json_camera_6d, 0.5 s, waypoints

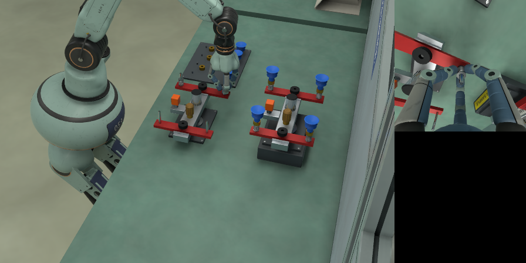R 90 -145 1866, 1 75 66, 92 25 -30, 14, tips 0 -14 146, 15 9 147, -12 7 146. Base. Camera 1230, -1 -75 -66
{"arm": {"position": [0.090, -0.145, 1.866], "rotation": [0.392, -0.613, 0.686, 0.920, 0.251, -0.302], "gripper": 0.014, "thumb": [0.000, -0.014, 0.146], "index": [0.015, 0.009, 0.147], "middle": [-0.012, 0.007, 0.146]}, "base": [0.000, 0.000, 0.000]}

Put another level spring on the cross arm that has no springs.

{"arm": {"position": [0.091, -0.204, 1.853], "rotation": [0.440, -0.603, 0.665, 0.898, 0.286, -0.334], "gripper": 0.034, "thumb": [0.000, -0.024, 0.146], "index": [0.021, 0.013, 0.146], "middle": [-0.021, 0.012, 0.146]}, "base": [0.000, 0.000, 0.000]}
